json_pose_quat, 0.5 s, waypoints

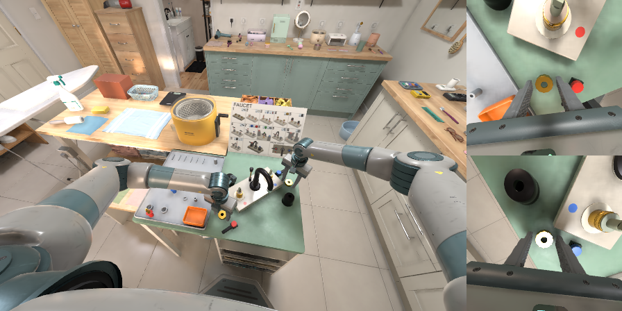R 668 -193 17, 0 0 -100, 55 84 0, 54. L 433 119 15, 0 0 -100, -31 -95 0, 54. Base. Head 10 48. Camera 135 14 776, 66 12 -75, 17 -98 0
{"right": {"position": [0.668, -0.193, 0.017], "rotation": [0.000, 0.286, 0.958, 0.000], "gripper": 0.054}, "left": {"position": [0.433, 0.119, 0.015], "rotation": [0.000, 0.988, -0.155, -0.001], "gripper": 0.054}, "base": [0.000, 0.000, 0.000], "head": [0.175, 0.838]}

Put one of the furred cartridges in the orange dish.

{"right": {"position": [0.670, -0.232, 0.100]}, "left": {"position": [0.466, 0.098, 0.109], "rotation": [0.001, 0.972, -0.236, -0.001], "gripper": 0.028}}
